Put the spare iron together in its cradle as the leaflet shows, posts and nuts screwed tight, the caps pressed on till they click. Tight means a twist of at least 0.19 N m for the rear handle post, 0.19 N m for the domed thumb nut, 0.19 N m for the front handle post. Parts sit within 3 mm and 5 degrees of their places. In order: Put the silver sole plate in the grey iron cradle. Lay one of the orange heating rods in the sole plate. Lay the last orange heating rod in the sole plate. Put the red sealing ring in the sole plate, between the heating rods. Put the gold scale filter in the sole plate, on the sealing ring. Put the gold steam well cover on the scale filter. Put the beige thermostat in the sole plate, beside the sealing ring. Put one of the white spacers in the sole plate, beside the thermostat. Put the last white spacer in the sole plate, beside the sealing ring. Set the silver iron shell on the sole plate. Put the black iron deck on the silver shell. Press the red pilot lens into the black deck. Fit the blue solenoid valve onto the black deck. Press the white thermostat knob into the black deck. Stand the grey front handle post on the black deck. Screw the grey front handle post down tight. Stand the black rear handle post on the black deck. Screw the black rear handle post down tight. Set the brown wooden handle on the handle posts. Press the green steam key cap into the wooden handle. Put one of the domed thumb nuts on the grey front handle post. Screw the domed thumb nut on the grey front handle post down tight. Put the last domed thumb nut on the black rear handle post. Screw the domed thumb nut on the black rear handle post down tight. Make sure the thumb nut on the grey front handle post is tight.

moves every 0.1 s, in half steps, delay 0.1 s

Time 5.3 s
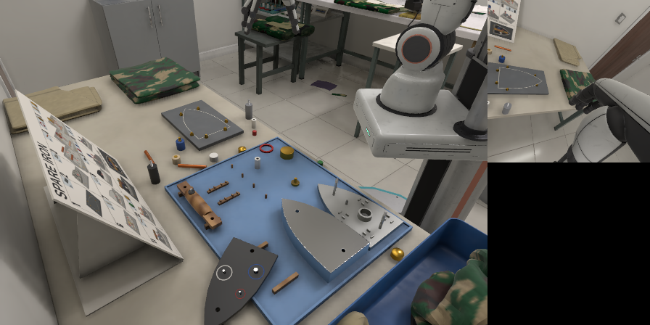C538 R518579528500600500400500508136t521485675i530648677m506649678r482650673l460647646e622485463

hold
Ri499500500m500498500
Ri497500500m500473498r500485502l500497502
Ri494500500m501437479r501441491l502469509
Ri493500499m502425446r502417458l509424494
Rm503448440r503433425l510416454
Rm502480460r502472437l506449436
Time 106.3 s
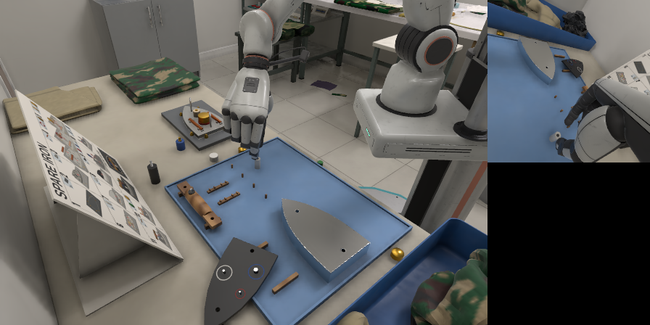C538 R503624418501600501475501403014t521542676i522592678m509562605r486558593l470556585e583492463

hold
hold
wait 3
R500500502
hold
hold
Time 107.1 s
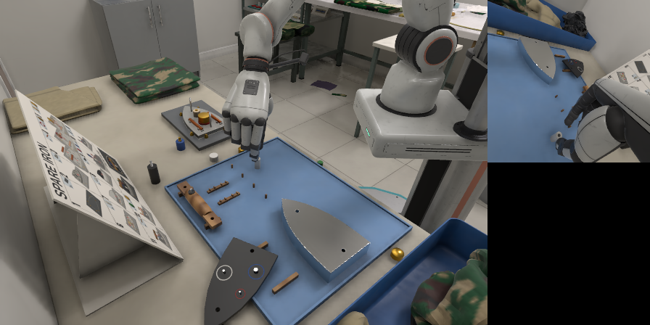C538 R503624418501600500475501403014t521542676i522592678m509562605r486558593l470556585e583492463

hold
R504500502
R504504502t500504499i500496499m500500499r500500499l500500499
R504508502t500499500i499500500m500500501r500500501l500499500
R504510502t500503499i500497499m500500499r500500499l500500499
R502510502t501507498i501493498m500500496r500500496l501501497
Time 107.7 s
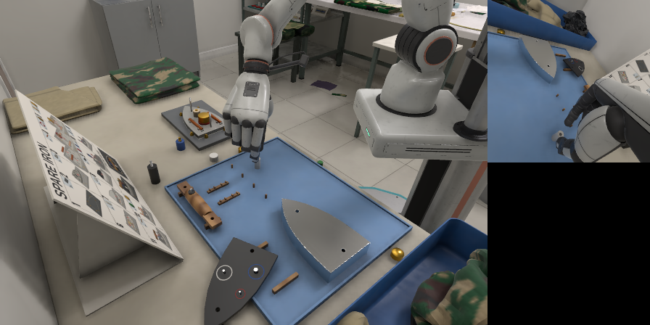C538 R504626418501600500475501403012t521543676i522591678m509561605r486557593l470555584e582493463

R502510500t501511497i502489497l501501496
R502508500i501492498m500500495r500500496l501501496
R502508500t500504499m500500495r500500496l501501496
R502510502t499489503i498510503m500500505r500500505l500499504
R502510502t499494502i499506502m500500506r500500505l500499505
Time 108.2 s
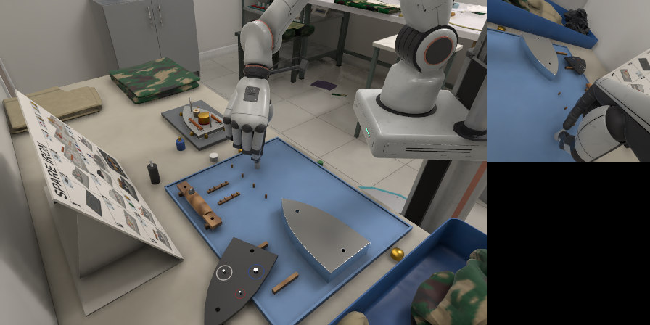C538 R504629418501600501475501403000t522551674i523583676m509561599r486557588l470556580e580493462

R502510502t499491503i499507502m500502505l500500504
R500510500i499502501m500501502r499500502l500500501
R500508500t500498501i499502501l500500501
R502504502r500500501
hold
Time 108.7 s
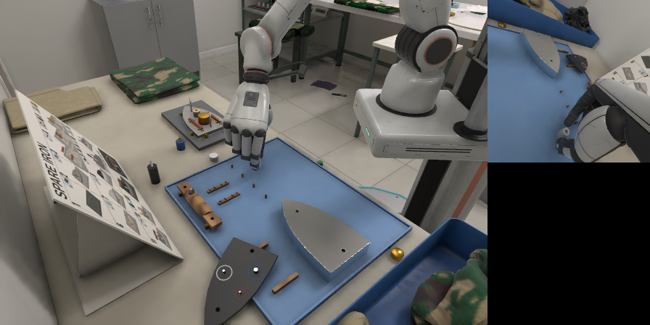C538 R503632418501600501475501403012t521543677i522590678m509562605r486557594l470556585e578494462

hold
Rt500501500i500499500
Rt500505500i501494500
Rt500505500
Rt500505500i501494500
Rt500505500i500494500
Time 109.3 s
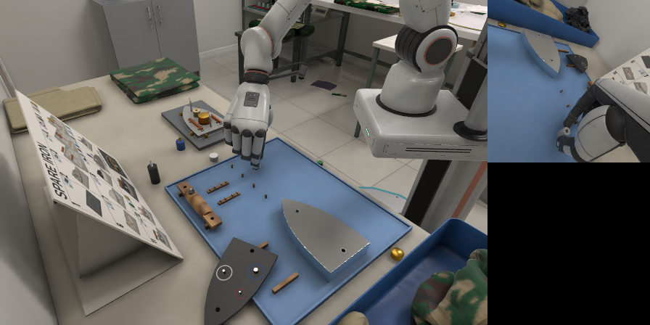C538 R504632418501600500475501403005t521547677i523585678m509562605r486557594l470556585e578494462

Rt500504500i500494500
Rt500501499i500498499
Rt501505498i501495498m500500498r500500498l500500498
Rt501509497i501492497m500499495r500500496l501500496
Rr500500496l501501496
